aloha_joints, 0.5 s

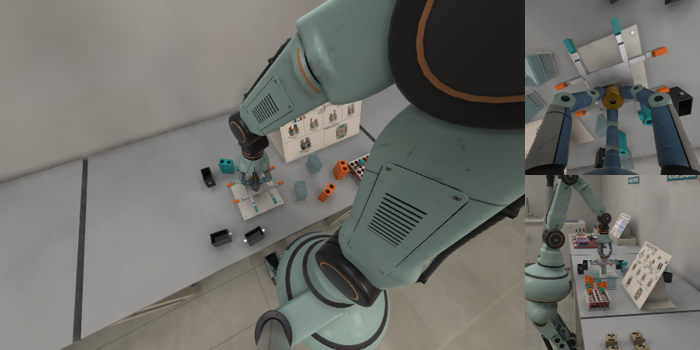R joints -15 3 134 -3 37 -23, 304 84 135, 0 0 -100, 76 65 0, 25, tips 0 -20 146, 19 10 146, -18 10 146. Torso joints 291. Base. Camera 32 182 665, 45 -21 -87, -42 -91 0
[-0.265, 0.049, 2.337, -0.049, 0.642, -0.401, 0.18, 0.000, -0.020, 0.146, 0.019, 0.010, 0.146, -0.018, 0.010, 0.146, 0.291, 0.000, 0.000, 0.000]

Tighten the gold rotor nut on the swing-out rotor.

[-0.266, 0.050, 2.337, -0.049, 0.642, 0.664, 0.08, 0.000, -0.004, 0.139, 0.000, 0.000, 0.136, 0.002, -0.002, 0.135, 0.291, 0.000, 0.000, 0.000]
